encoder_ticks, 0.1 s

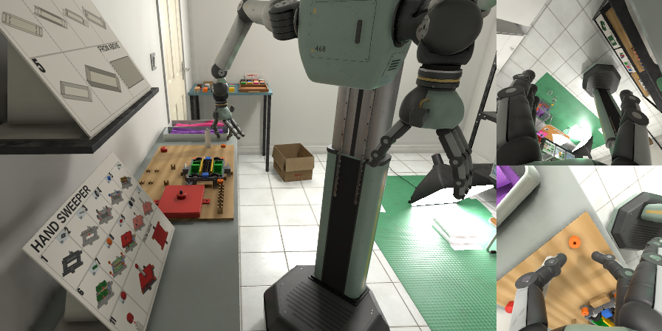R joints 68 119 -133 97 -28 6 -38, 13 -642 876, -2 4 -100, -24 97 5, 39, tips 0 -29 145, 23 101 131, 0 27 147, -23 102 129. L joints -31 133 20 118 -56 23 -125, 454 359 1159, 0 0 -100, 0 -100 0, 126, tips 0 76 145, 23 -74 147, 0 -74 147, -23 -74 147. Torso joints 884. Base. Camera 1032 502 1400, -66 -63 -41, -69 72 0
2820,3399,530,3152,1726,2117,1615,39,0,-29,145,23,101,131,0,27,147,-23,102,129,1696,3562,2280,3395,1408,2310,625,126,0,76,145,23,-74,147,0,-74,147,-23,-74,147,884,0,0,2048

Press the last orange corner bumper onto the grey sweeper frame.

2854,3374,466,3109,1764,2135,1624,39,0,-29,145,23,104,128,0,27,147,-23,102,129,1696,3563,2280,3395,1408,2310,625,126,0,76,145,23,-74,147,0,-74,147,-23,-74,147,884,0,0,2048
